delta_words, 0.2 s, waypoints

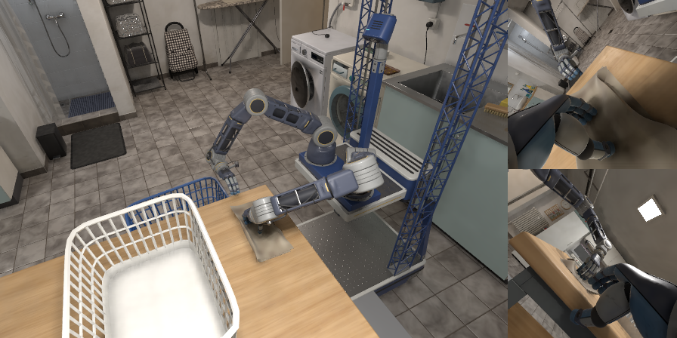R -141 937 1013, 29 71 -64, 29 -71 -65, 48, tips 13 9 105, 18 70 105, 4 70 106, -11 70 102. L -53 932 812, -1 100 1, 51 1 -86, 49, tips 12 -8 104, 18 -70 105, 3 -70 105, -10 -70 102. Camera 1825, -4 63 78, 100 6 0

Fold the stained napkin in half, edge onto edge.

R right 0 open 1t500500500i500501500r500500500 L left 14 down 1 away 31 tipaway 0 close 1t500498500i500500500m500500500r500500500
